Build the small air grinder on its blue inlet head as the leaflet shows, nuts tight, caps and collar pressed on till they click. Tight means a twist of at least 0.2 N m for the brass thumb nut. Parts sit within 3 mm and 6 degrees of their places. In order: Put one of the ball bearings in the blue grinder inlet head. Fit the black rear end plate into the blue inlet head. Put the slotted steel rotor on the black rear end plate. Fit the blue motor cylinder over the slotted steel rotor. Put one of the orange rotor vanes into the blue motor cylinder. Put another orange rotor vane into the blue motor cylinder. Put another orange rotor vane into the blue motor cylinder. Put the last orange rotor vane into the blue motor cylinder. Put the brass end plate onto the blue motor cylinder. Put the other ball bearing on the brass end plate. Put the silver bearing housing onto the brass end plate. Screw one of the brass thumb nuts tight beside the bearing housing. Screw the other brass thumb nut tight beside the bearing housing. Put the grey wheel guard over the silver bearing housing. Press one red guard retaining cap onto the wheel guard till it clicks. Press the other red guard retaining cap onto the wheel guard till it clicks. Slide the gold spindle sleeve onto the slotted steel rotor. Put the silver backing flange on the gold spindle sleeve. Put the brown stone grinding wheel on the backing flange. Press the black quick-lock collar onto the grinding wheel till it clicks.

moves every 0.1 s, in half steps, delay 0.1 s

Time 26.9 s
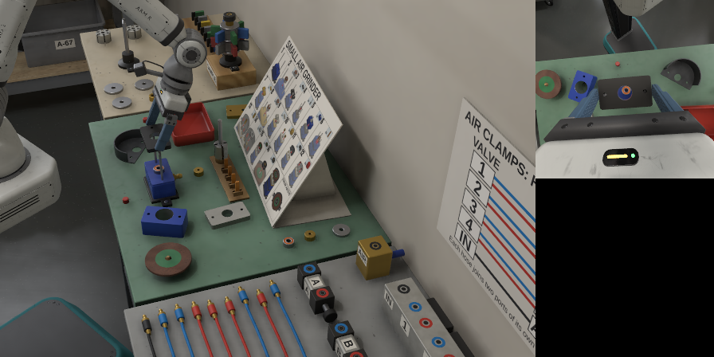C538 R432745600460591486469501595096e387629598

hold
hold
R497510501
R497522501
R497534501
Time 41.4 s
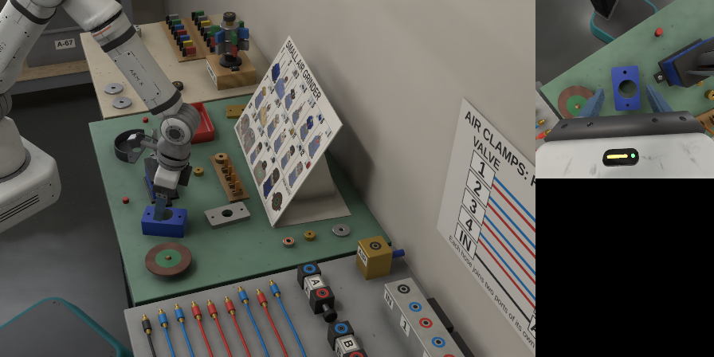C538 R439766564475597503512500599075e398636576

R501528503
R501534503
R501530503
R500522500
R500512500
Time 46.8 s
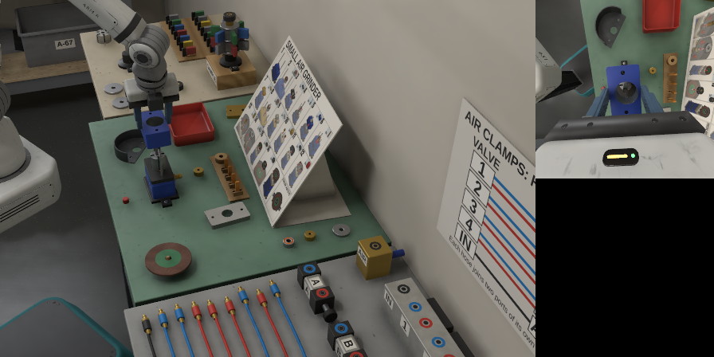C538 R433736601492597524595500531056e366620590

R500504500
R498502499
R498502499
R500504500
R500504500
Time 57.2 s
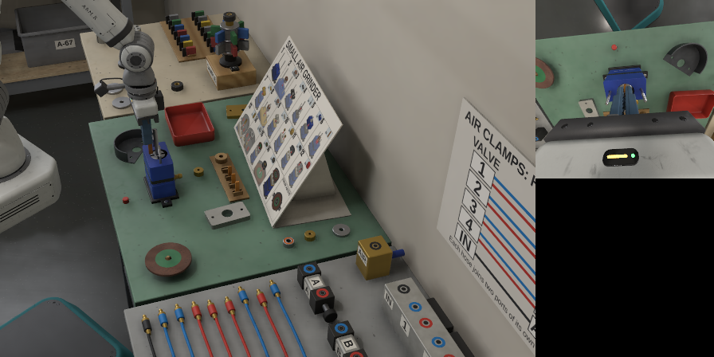C538 R428747599499600500469500595003e366620593

hold
R502502501
R504506502498498499500
R504508500
R501506498
R498506499
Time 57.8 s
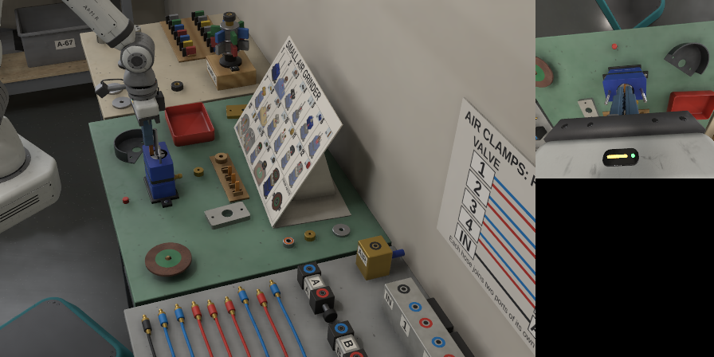C538 R429748599500600500468500595003e367620594

R500506500
R500506500
R500506500
R500508500
R500510500
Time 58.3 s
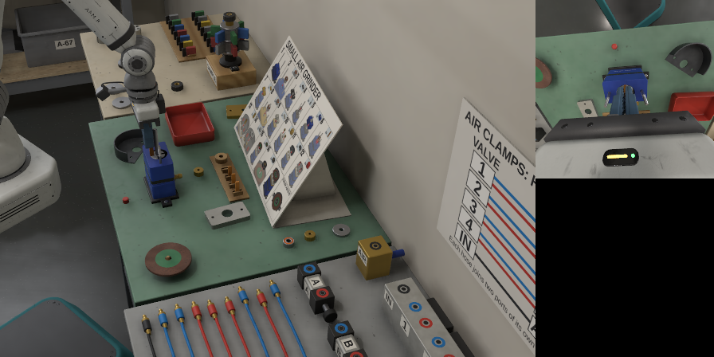C538 R429750599500600500468500595003e368621594

R500512500
R500510500
R500510500
R500510500
R500512500
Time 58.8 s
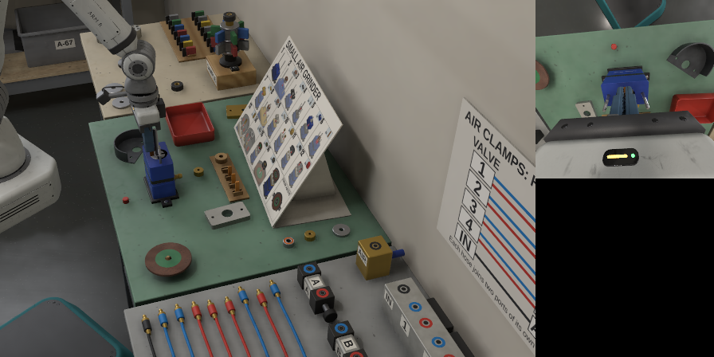C538 R429753599500600500468500595003e371621594

R500512500
R500510500
R500508500
R500508500
hold
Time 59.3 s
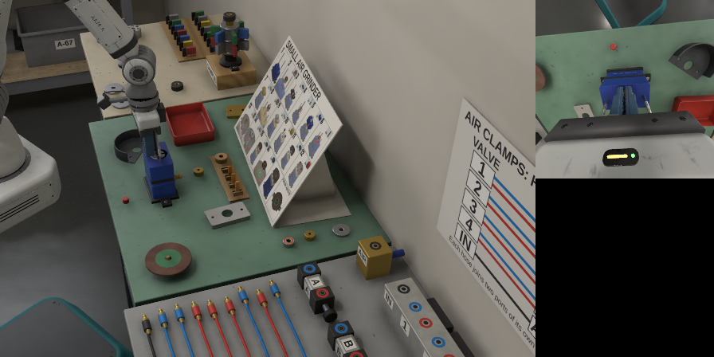C538 R429756599500600500468500595003e373622594

R500504500
hold
hold
R500500500500500500514
R500500500500500500510
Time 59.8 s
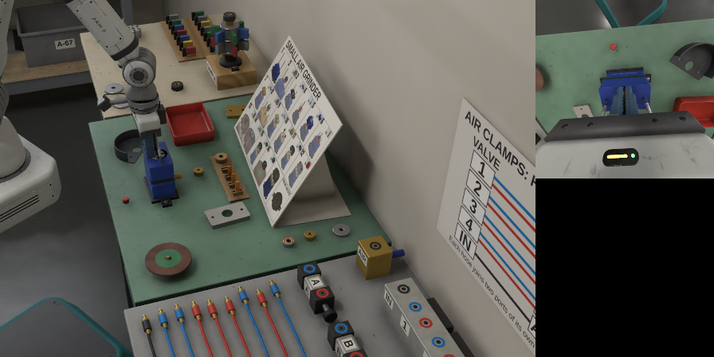C538 R429757599500600500468500595003e374623594

hold
hold
hold
hold
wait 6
R500490500
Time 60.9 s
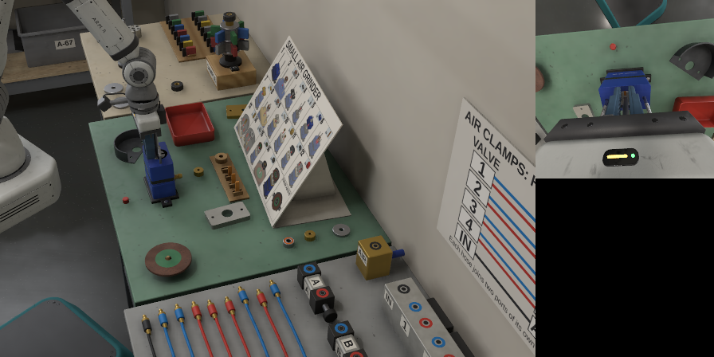C538 R429757599500600500468500595013e374623594

R498474499
R498448499
R500426500
R502410501
R508406502
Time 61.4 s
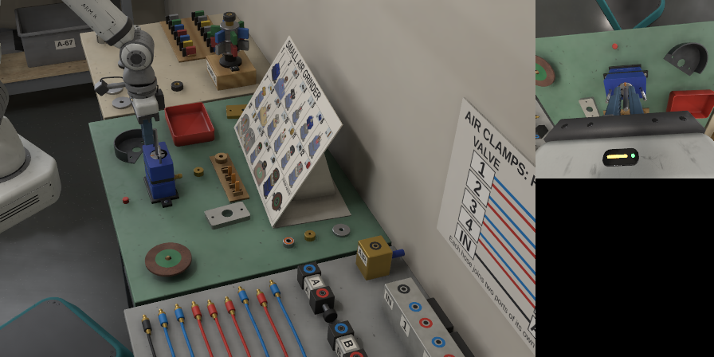C538 R429744599500600500468500595013e365620593

R533422506
R559448513502500501504
R579494517
R587532519
R585556518
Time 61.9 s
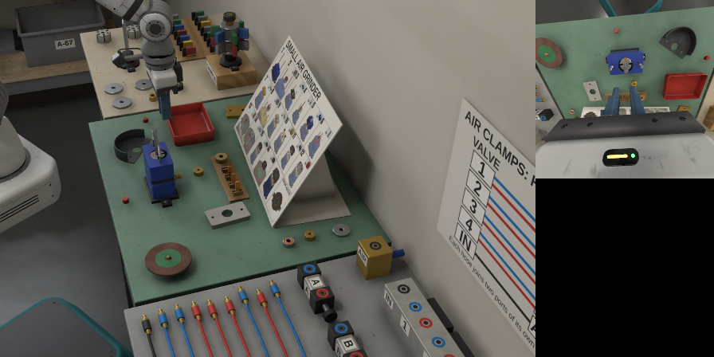C538 R442731602500600500468500595017e363619594

R581564518
R577566518
R577568518
R577570516
R573570516499502497500
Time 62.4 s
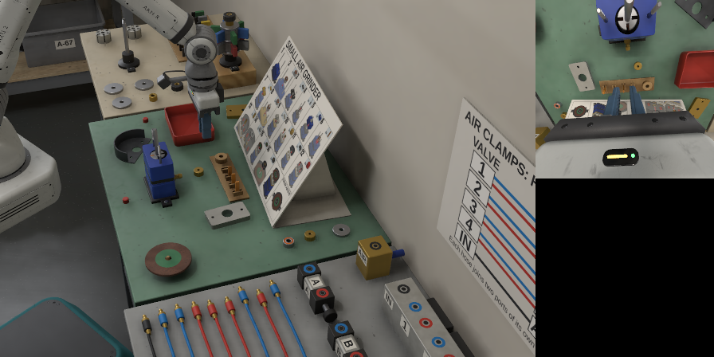C538 R463749607499600500468500595017e390630597

R559568513
R543564509501500498500
R523550503
R508534502
R500516500
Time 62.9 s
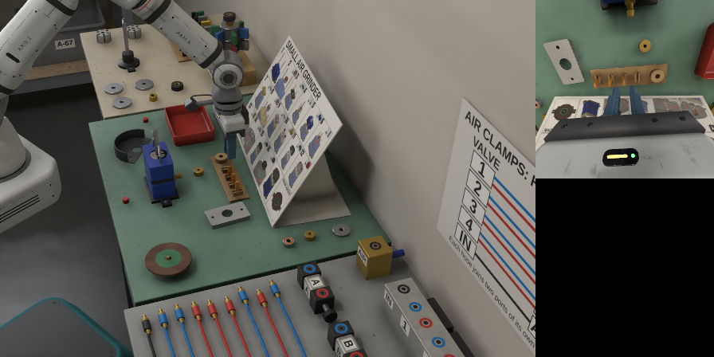C538 R475765609499600500468500595017e407643600

hold
hold
hold
R500506500
R503514499
R504526500
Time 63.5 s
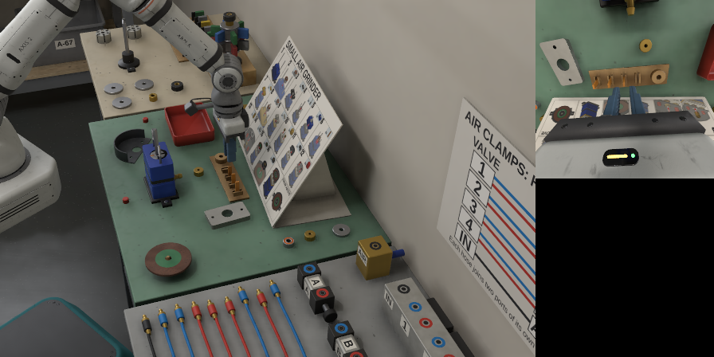C538 R475766609500600500468500595017e408644600

R504532500
R503530499
R501520498
hold
R500502500
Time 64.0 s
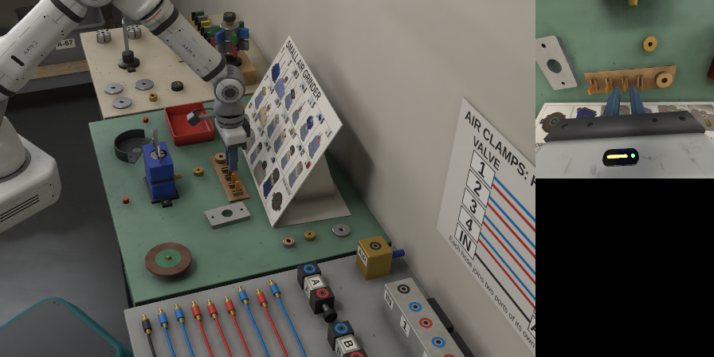C538 R476773609500600500468500595017e412648600

R500500500500500500483
hold
hold
hold
hold
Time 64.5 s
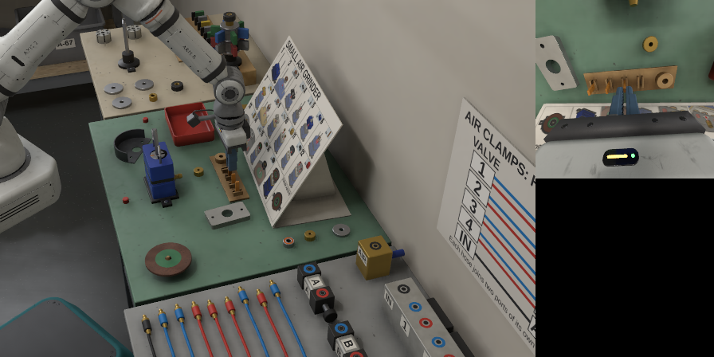C538 R476774609500600500468500595004e412648600

hold
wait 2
R500486500
R499468502
R496440500
R488418498
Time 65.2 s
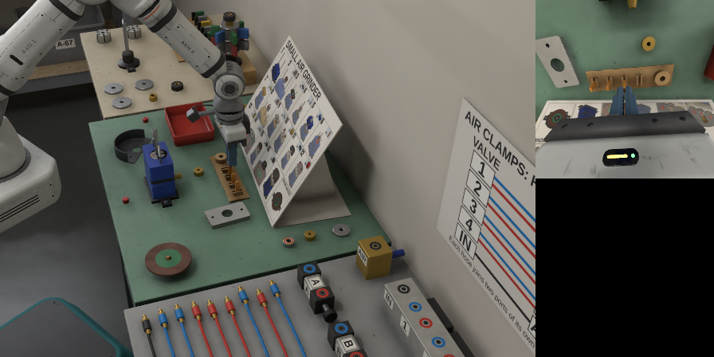C538 R476769609500600500468500595003e411646600

R470408493
R447410490
R430418488
R419426486
R412434483
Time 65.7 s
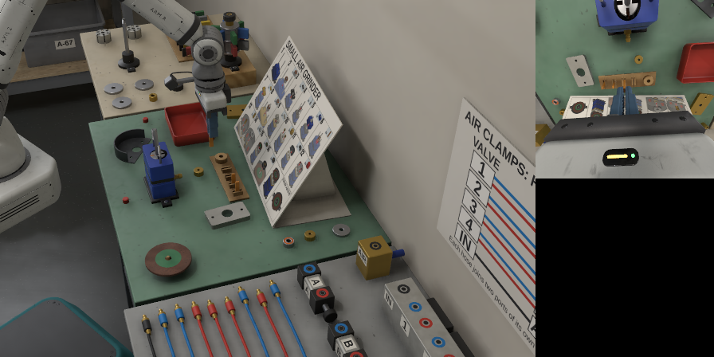C538 R466748607501600500468500595003e393632598

R407440483
R405446483
R409458484
R436496489
R469536495
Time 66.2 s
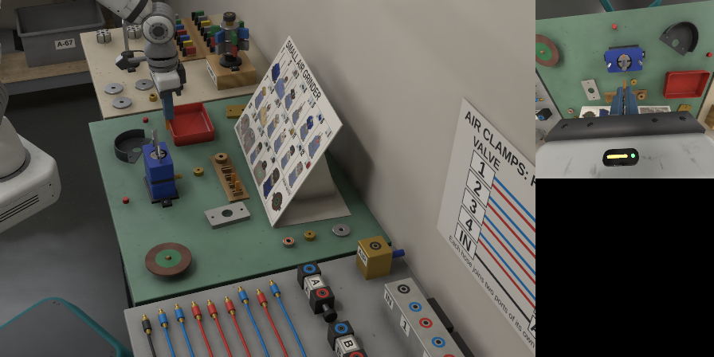C538 R440732602501600500468500595003e366620594

R492558498
R498560499
R498548499
R500534500
R502518501
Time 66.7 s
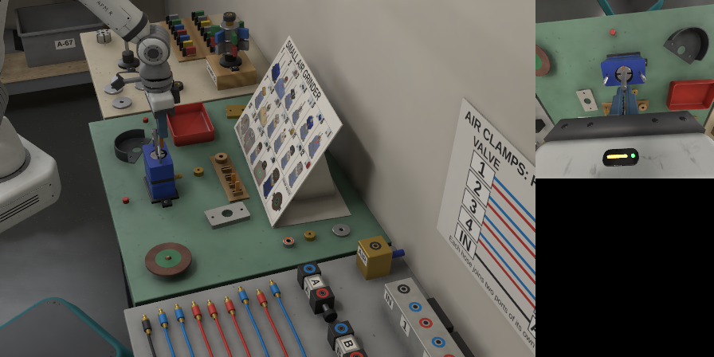C538 R437746602500600500468500595003e371621595

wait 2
R500500500
hold
R498502499498502499500
R498504499
R498506499
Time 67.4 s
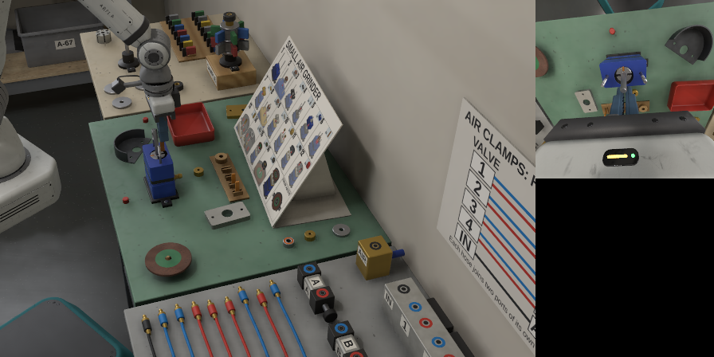C538 R437747602500600500469500595003e372622595

R500508500
R500506500
R500506500
R498506499
R501506498
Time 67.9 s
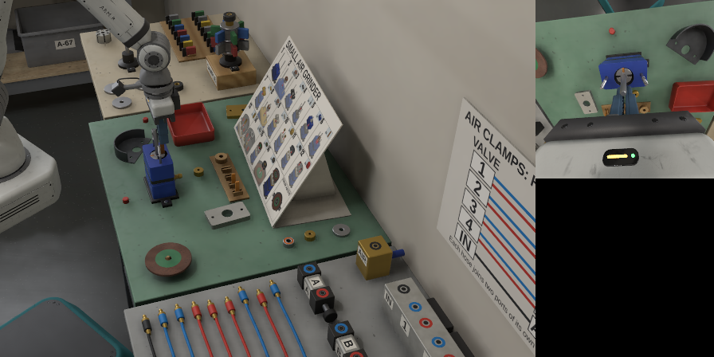C538 R437749602500600499469501595003e374622595

R500508500
R500510500
R500512500
R500510500
R500510500
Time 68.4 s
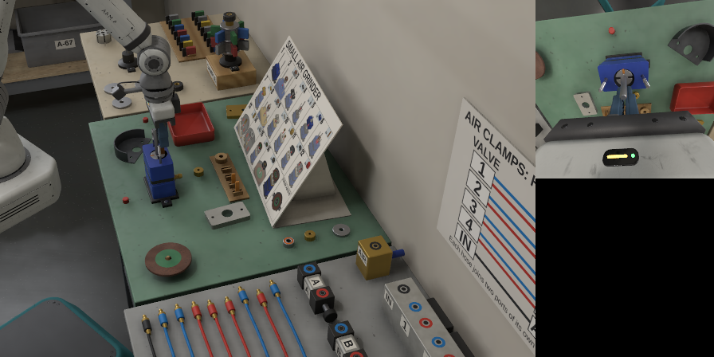C538 R437751602500600499469501595003e376623595

R500510500
R500512500
R500512500
R498510499
R498510499
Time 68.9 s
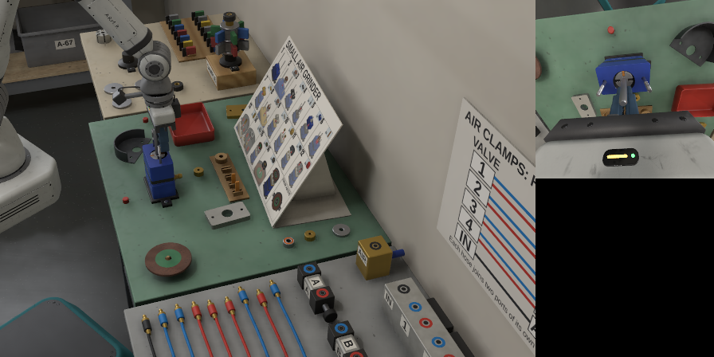C538 R437755602500600499469501595003e378624595

R500508500
R500506500
R500504500
hold
hold
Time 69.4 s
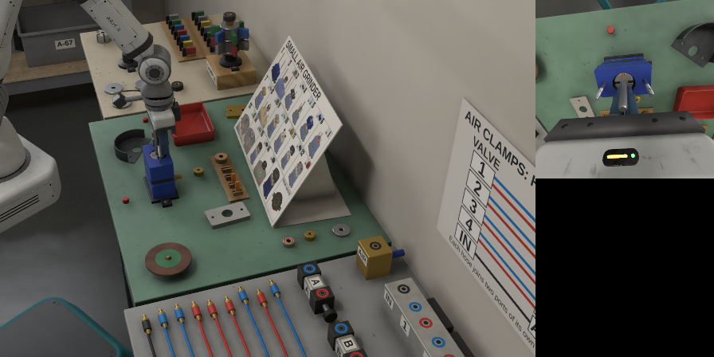C538 R437757602500600499469501595003e380625596

R500500500500500500515
R500500500500500500510
hold
hold
hold
hold
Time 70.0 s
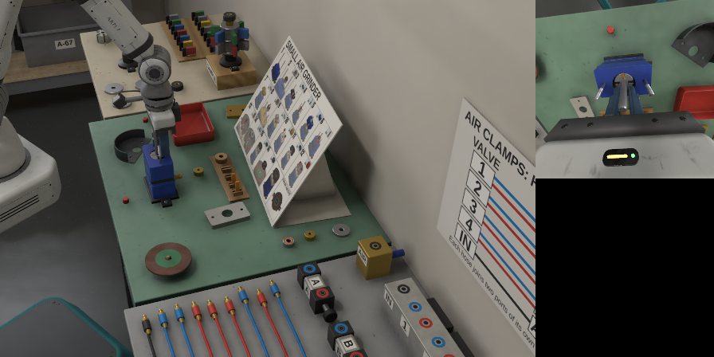C538 R437757602500600499469501595013e380625596

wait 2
R500486500
R500470500
R500444500
R503424499502500501500
R518422500
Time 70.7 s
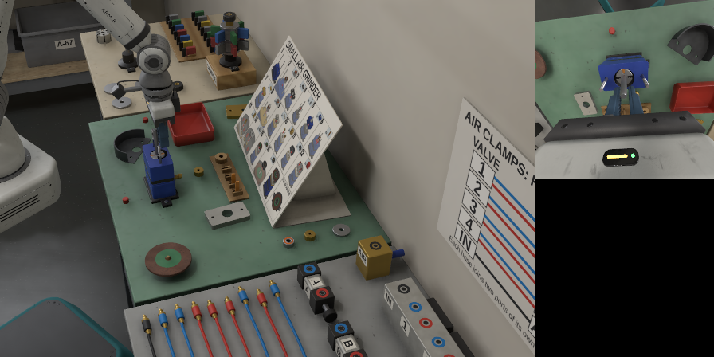C538 R437748602500600500469501595013e375623595

R540440501
R568486500
R589530499500498500504
R596554499
R593558500
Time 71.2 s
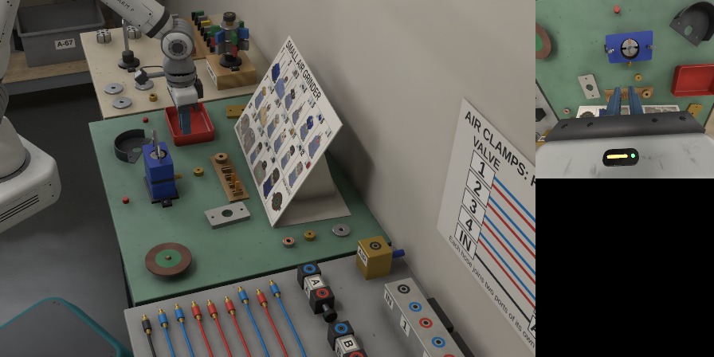C538 R450741602500600500469500595013e378624595

R589558499
R587560498
R575564499
R558564501
R531552501
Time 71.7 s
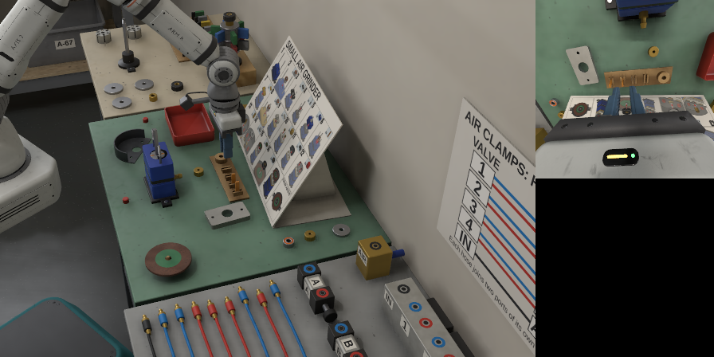C538 R475759602499600500468500595017e403639596

R511536501
R500518500
hold
hold
hold
R501506498
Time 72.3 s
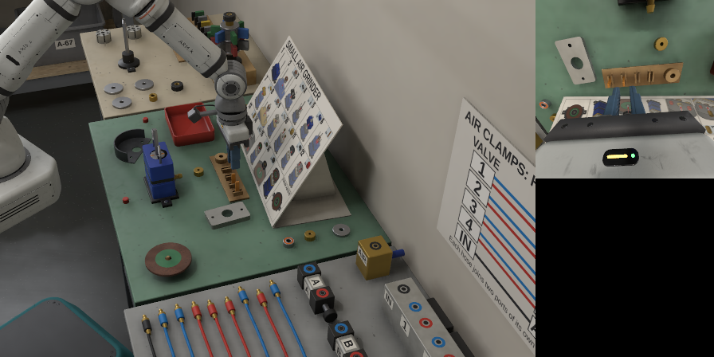C538 R478766602500600500468500595017e409644596

R501514498500498500500
R503526499
R503532499499498502500
R503528499
R500520500
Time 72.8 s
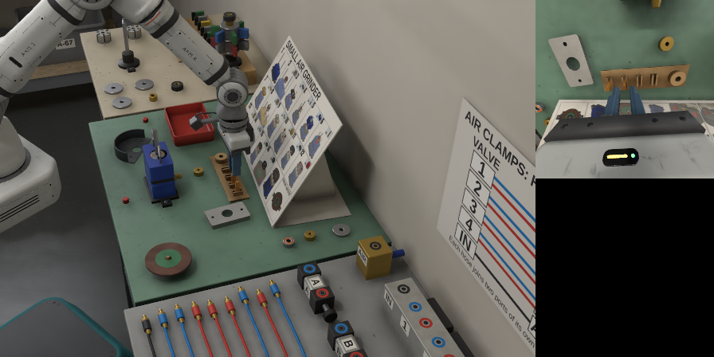C538 R479771602499600500467500594017e412647596

R500510500
hold
hold
R498498499500500500483
hold
R500500500
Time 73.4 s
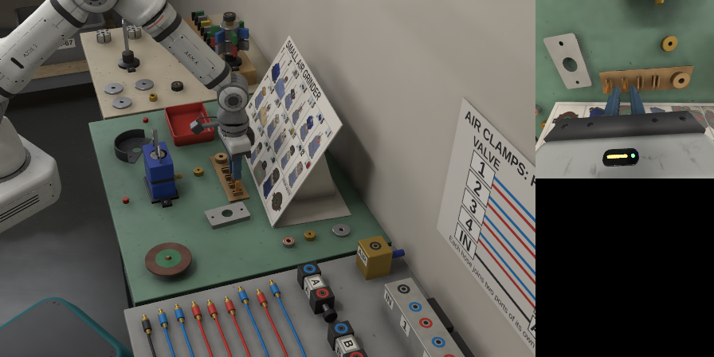C538 R479773602500600500467500594015e413649597

hold
hold
hold
R500488500
R500472500
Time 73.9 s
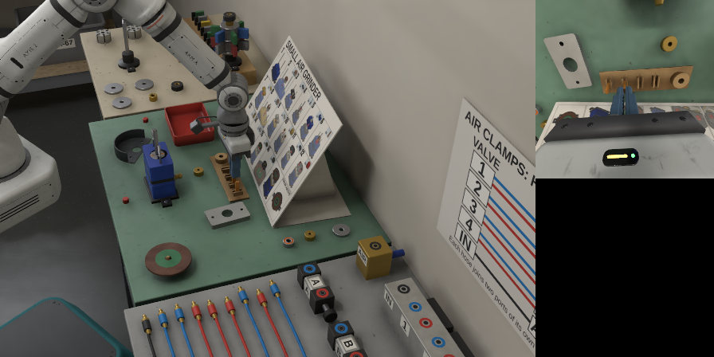C538 R478773602499600500467500594003e413649597

R496444498500504500500
R492424498500510500500
R472412497500528500500
R451414494500546500500
R438426492500560500500
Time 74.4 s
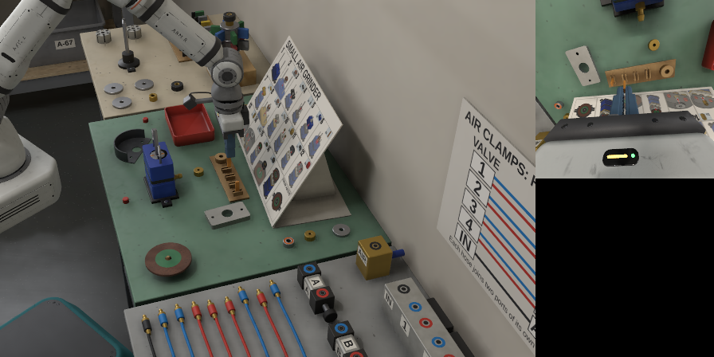C538 R475756601500600500481500598003e404640596

R434438492502568501500
R432450491502572501500
R430456490502572501500
R430460490500572500500
R432462491500572500500
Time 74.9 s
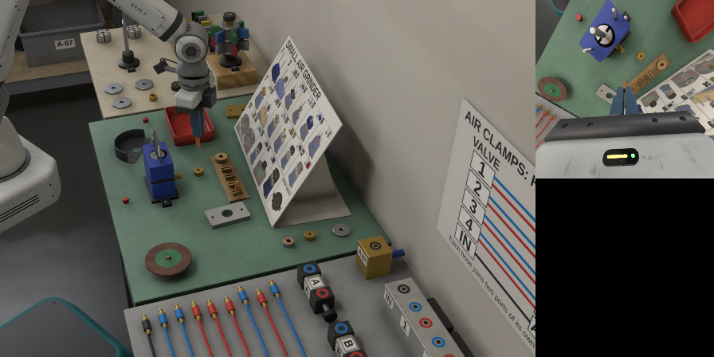C538 R456740599501600500544499590003e384627594

R432464491502570501500
R430466490502570501500
R432472491499570502500
R438482494499566502500
R461514497500542500500
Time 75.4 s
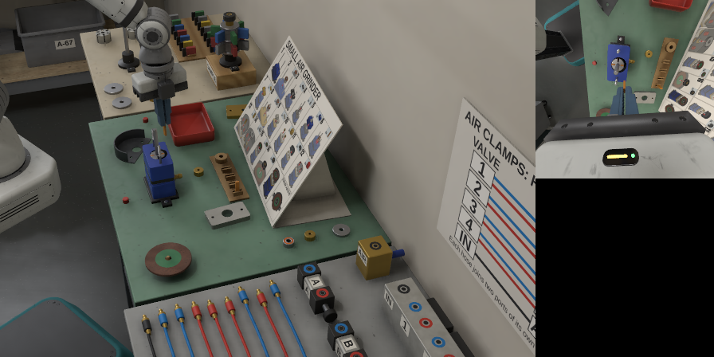C538 R438732596501600500590500544003e364619593

R486546497500516500500
R498562499
R502558501
R500544500500500500500
R500532500
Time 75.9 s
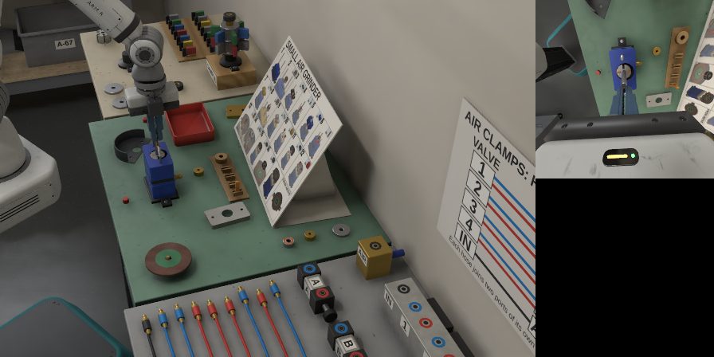C538 R434744596500600499595500532003e367620593

R500516500
hold
hold
R500500500
hold
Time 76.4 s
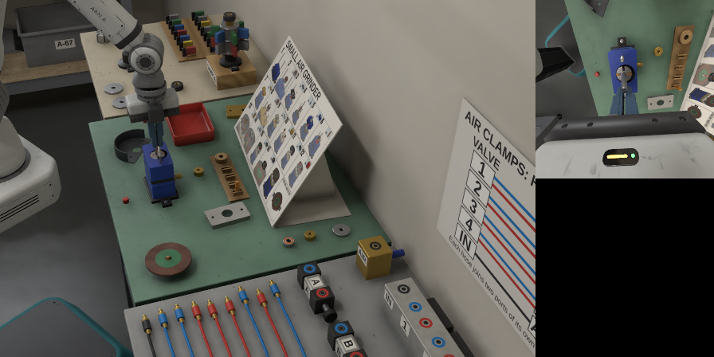C538 R434747596500600499595500532003e370621593

R499502502502498501500
R499504502502494501500
R501506503
R501508503
R500506500
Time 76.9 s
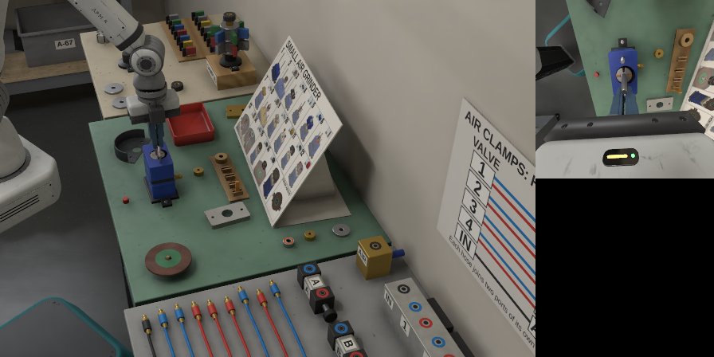C538 R435748596500600500594500534003e371621593

R498506499
R500506500
R500506500
R500508500
R500510500
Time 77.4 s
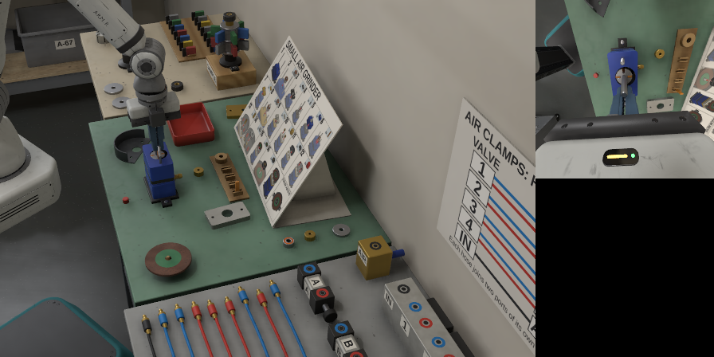C538 R434750596500600500594500534003e372622593

R500512500
R500512500500502500500
R500510500
R500510500
R500510500500502500500
